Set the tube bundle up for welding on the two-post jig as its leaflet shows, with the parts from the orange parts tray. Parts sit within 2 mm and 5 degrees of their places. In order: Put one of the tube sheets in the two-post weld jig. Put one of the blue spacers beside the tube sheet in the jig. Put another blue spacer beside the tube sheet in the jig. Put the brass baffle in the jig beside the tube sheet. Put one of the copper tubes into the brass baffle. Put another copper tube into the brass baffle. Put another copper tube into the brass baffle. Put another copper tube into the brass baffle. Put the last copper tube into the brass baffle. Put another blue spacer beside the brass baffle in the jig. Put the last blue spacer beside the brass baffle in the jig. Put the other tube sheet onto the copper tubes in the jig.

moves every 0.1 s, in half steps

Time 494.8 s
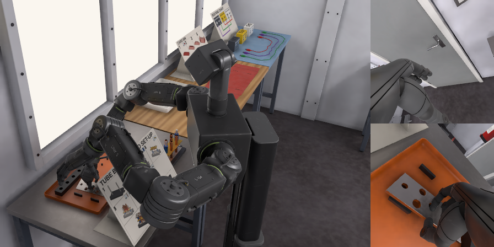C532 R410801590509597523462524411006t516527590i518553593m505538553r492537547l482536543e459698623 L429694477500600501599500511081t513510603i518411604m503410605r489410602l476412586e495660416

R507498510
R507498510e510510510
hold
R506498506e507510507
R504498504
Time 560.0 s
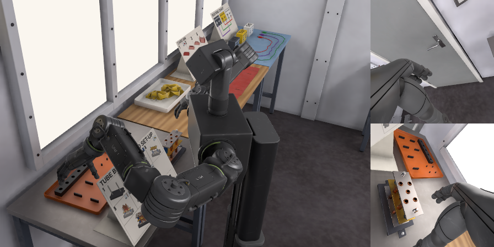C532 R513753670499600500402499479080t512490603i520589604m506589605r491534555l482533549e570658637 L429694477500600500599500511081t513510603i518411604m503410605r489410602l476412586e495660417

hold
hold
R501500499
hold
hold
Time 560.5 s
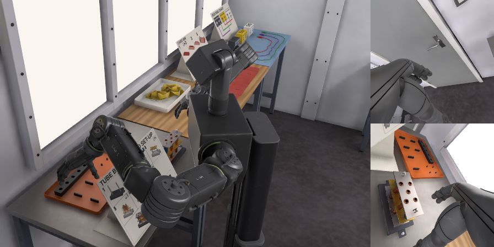C532 R514753670499600500402499478080t512490603i520589604m506589605r491534555l482533549e570658637 L429694477500600500599500511081t513510603i518411604m503410605r489410602l476412586e495660417

hold
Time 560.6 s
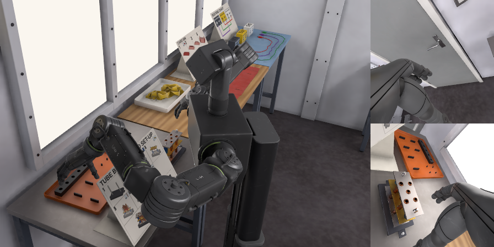C532 R514753670499600500402499478080t512490603i520589604m506589605r491534555l482533549e570658637 L429694477500600500599500511081t513510603i518411604m503410605r489410602l476412586e495660417

hold
hold
hold
hold
hold
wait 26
done
